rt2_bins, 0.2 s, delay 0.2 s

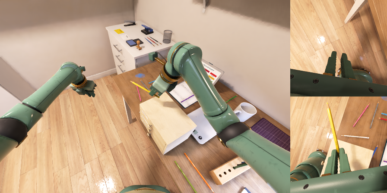R 478 -32 253, 21 36 -91, 87 -50 0, 6. L 593 317 102, 20 -3 -98, -13 -99 0, 12. Base. Head 0 50. Camera 141 1 625, 64 0 -77, 0 -100 0

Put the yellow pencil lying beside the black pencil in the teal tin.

0 128 128 128 128 128 128 255 128 128 128 128 128 128 226 134 127 128 128 128
